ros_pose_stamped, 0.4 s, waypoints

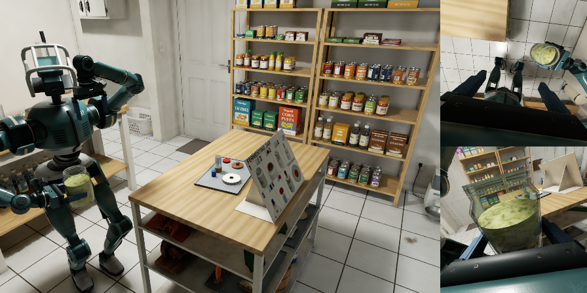R 401 -147 145, 13 98 -12, 99 -13 -2, 104. L 354 1 430, 0 0 -100, 0 -100 0, 110. Base. Camera 1546 -615 840, -57 71 -42, 78 63 -1
right_pose: {position: {x: 0.4006, y: -0.1474, z: 0.1448}, orientation: {x: -0.569, y: -0.488, z: -0.492, w: 0.443}}
right_gripper: {position: 0.1035}
left_pose: {position: {x: 0.3536, y: 0.0007, z: 0.4300}, orientation: {x: 1.000, y: 0.000, z: -0.001, w: 0.000}}
left_gripper: {position: 0.1100}
base: {forward: 0.0000, left: 0.0000, turn_left: 0.000}

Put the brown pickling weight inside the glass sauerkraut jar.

right_pose: {position: {x: 0.3992, y: -0.1471, z: 0.1485}, orientation: {x: -0.569, y: -0.489, z: -0.492, w: 0.441}}
right_gripper: {position: 0.0937}
left_pose: {position: {x: 0.3523, y: 0.0012, z: 0.4308}, orientation: {x: 1.000, y: 0.000, z: 0.000, w: 0.000}}
base: {forward: -0.0069, left: 0.0399, turn_left: -0.051}
